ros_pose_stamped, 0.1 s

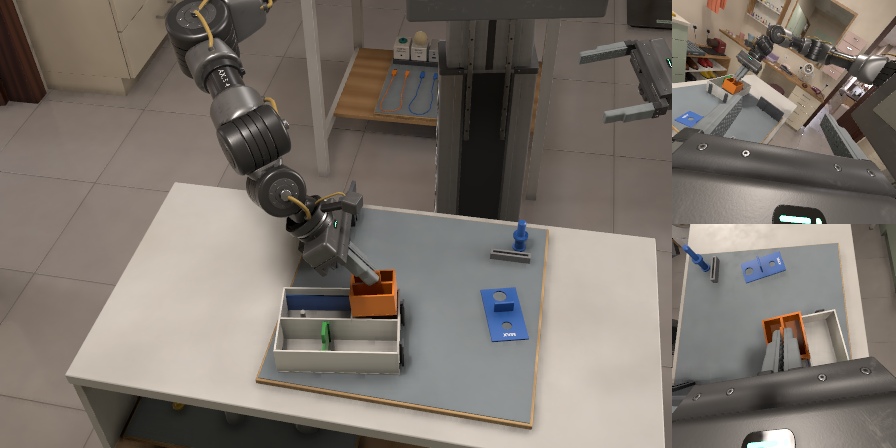R 611 -233 981, 7 62 -78, 100 -2 8, 3. L 370 123 1153, 19 -98 -7, -94 -20 27, 110. Camera 1471 -172 1918, -72 -9 -69, -6 100 -6
right_pose: {position: {x: 0.6113, y: -0.2335, z: 0.9808}, orientation: {x: -0.666, y: -0.669, z: -0.259, w: 0.203}}
right_gripper: {position: 0.0030}
left_pose: {position: {x: 0.3699, y: 0.1229, z: 1.1533}, orientation: {x: 0.623, y: -0.382, z: 0.462, w: 0.502}}
left_gripper: {position: 0.1100}

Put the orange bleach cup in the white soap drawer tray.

right_pose: {position: {x: 0.6126, y: -0.2316, z: 0.9767}, orientation: {x: -0.674, y: -0.670, z: -0.236, w: 0.204}}
right_gripper: {position: 0.0000}
left_pose: {position: {x: 0.3698, y: 0.1230, z: 1.1533}, orientation: {x: 0.623, y: -0.381, z: 0.463, w: 0.502}}
